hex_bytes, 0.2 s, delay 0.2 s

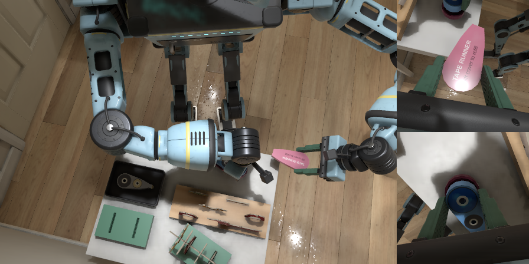R 81 1000 243, 0 100 0, -54 0 -84, 44. L 250 958 249, -69 71 13, 19 0 98, 52. Base. Camera 1819, -4 94 33, 100 4 0

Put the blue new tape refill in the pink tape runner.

803804830800800800A7E8008008008008008009D2800800800
